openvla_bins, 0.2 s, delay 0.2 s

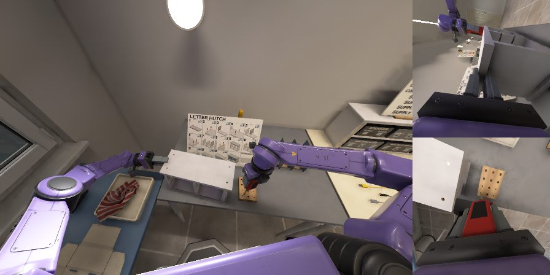R 188 181 574, 0 66 75, 96 -21 19, 46. L -202 120 693, 100 5 -5, 0 67 74, 16. Base. Head -10 48. Camera 759, 0 -67 -74

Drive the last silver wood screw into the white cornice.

127 126 126 128 128 128 98 128 128 128 128 128 128 0 128 128 128 128 128
